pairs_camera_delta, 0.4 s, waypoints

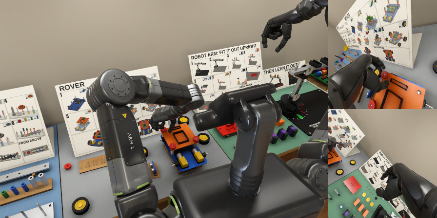R 386 -224 813, -1 77 64, -67 -48 56, 17, tips 15 24 124, 15 69 126, 6 44 74, -10 40 66, -21 40 59. L -1 79 927, -1 77 64, 95 20 -23, 36, tips 15 -21 124, 23 -73 125, 6 -72 125, -10 -40 66, -21 -39 60. Base. Camera 758, 0 -77 -64

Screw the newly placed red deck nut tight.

R: position x=+0 y=+0 z=+1 rotation rx=+0.0 ry=+0.0 rz=+0.0 grip=+1 thumb thumb_x=+0 thumb_y=+0 thumb_z=+1 index index_x=+0 index_y=-1 index_z=+0 middle middle_x=+0 middle_y=+0 middle_z=+0 ring ring_x=+0 ring_y=+0 ring_z=+0 little little_x=+0 little_y=+0 little_z=+1 | L: position x=+0 y=-1 z=+1 grip=-6 thumb thumb_x=+0 thumb_y=-4 thumb_z=+0 index index_x=+0 index_y=+4 index_z=+0 middle middle_x=+0 middle_y=+5 middle_z=+0 ring ring_x=+0 ring_y=+0 ring_z=+0 little little_x=+0 little_y=+0 little_z=+0 | base forward=+0 left=+0 turn_left=+0.0
